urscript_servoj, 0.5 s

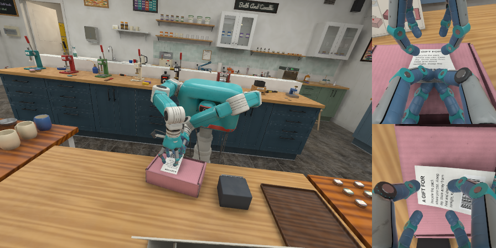R joints 96 18 -79 39 -82 89 86, 602 -81 931, 0 0 -100, -70 72 0, 53, tips 0 -33 123, 33 0 123, 0 33 123, -33 0 123. L joints 105 5 -106 89 -148 84 79, 529 -83 916, 93 -3 -36, 23 -73 65, 4, tips 0 9 122, 8 0 121, 0 -8 121, -9 0 121. Torso joints 390. Base. Camera 1190 99 1387, -89 -20 -41, -26 96 9
servoj([1.6830, 0.3224, -1.3841, 0.6868, -1.4369, 1.5507, 1.4938]) # right
rq_move(147) # right
set_thumb([0.000, -0.033, 0.123]) # right
set_index([0.033, 0.000, 0.123]) # right
set_middle([0.000, 0.033, 0.123]) # right
set_ring([-0.033, 0.000, 0.123]) # right
servoj([1.8336, 0.0812, -1.8516, 1.5518, -2.5816, 1.4618, 1.3839]) # left
rq_move(248) # left
set_thumb([0.000, 0.009, 0.122]) # left
set_index([0.008, 0.000, 0.121]) # left
set_middle([0.000, -0.008, 0.121]) # left
set_ring([-0.009, 0.000, 0.121]) # left
set_torso([0.390])
set_base([0.000, 0.000, 0.0000])

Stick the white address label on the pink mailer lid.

servoj([1.6593, 0.3327, -1.3915, 0.7246, -1.4455, 1.5263, 1.5154]) # right
rq_move(146) # right
set_thumb([0.000, -0.034, 0.123]) # right
set_index([0.034, 0.000, 0.123]) # right
set_middle([0.000, 0.034, 0.123]) # right
servoj([1.8163, 0.0842, -1.8316, 1.5295, -2.5396, 1.4281, 1.3532]) # left
rq_move(254) # left
set_thumb([0.000, 0.007, 0.120]) # left
set_index([0.006, 0.000, 0.119]) # left
set_middle([0.000, -0.006, 0.120]) # left
set_ring([-0.006, 0.000, 0.119]) # left
